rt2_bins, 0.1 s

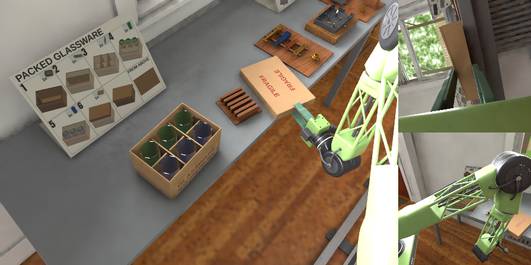R 791 -13 17, 90 44 1, 0 0 -100, 34. Base. Camera 89 356 907, 56 -2 -83, -3 -100 1

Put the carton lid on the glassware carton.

0 128 128 131 128 128 128 206 128 128 128
